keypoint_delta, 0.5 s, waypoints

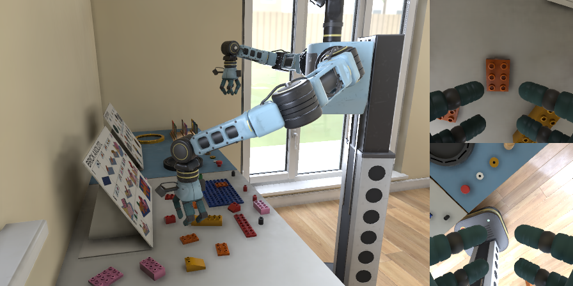R 72 194 1531, 0 100 0, 43 0 90, 22, tips 19 -19 109, 19 19 109, -19 20 109, -19 -20 109. L -78 460 811, 0 100 0, -43 0 90, 28, tips 19 22 109, 19 -22 109, -19 -22 109, -19 22 109. Base. Camera 511, 0 27 96, 100 1 0

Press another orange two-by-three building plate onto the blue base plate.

R500500500502500504498500496t500500500m500500500r500500500 L499535494497500504501500496t500501500i500500500m500500500r500500500 B500500500
